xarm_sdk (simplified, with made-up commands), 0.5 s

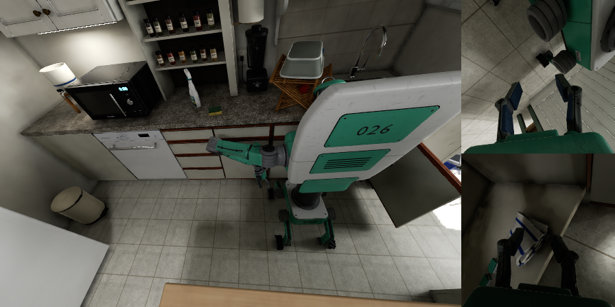R 354 -621 156, 66 -43 -61, -74 -24 -63, 51. L 83 286 433, -46 -24 -85, -31 -85 41, 60. Base. Camera -562 407 1581, 66 9 -75, 1 -99 -12
right.set_servo_cartesian([353.8, -621.2, 156.3, -134.2, -28.6, -98.1])
right.set_gripper_position(374)
left.set_servo_cartesian([82.7, 285.7, 433.0, 154.1, 18.5, -29.0])
left.set_gripper_position(443)
base.move(0.0, 0.0, 0.0)

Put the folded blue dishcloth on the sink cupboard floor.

right.set_servo_cartesian([315.1, -600.9, 198.8, -136.8, -12.7, -108.9])
right.set_gripper_position(471)
left.set_servo_cartesian([82.8, 285.6, 432.9, 154.1, 18.5, -29.0])
